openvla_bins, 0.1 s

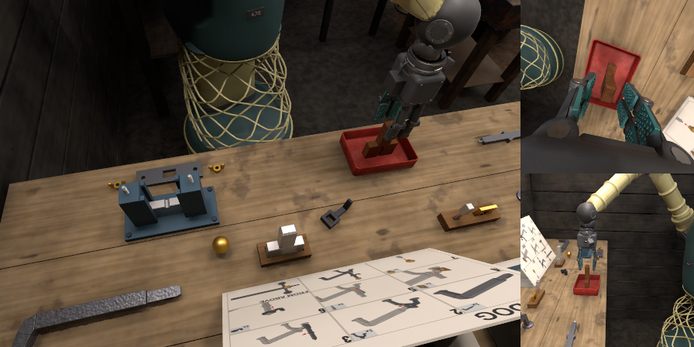R 279 -110 687, -1 54 84, 21 82 -53, 47. Base. Camera 629, 1 -54 -84

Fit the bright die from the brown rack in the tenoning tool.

123 124 114 128 128 128 109 128 128 128
